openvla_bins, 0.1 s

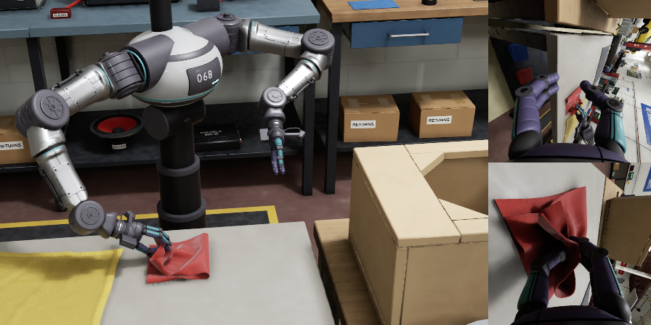R -160 172 1439, 87 37 33, 48 -80 -35, 0, tips 0 -4 96, 8 4 97, -8 1 96. L 81 9 1599, 9 88 -48, 3 -48 -88, 23, tips 0 18 96, 8 -17 96, -8 -17 97. Camera 1760, -2 -88 -47

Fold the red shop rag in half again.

128 128 128 128 128 128 70 128 125 128 128 130 128 128 131 128 128 128 128 128 128 128 72 128 128 128 128 128 128 128 128 128
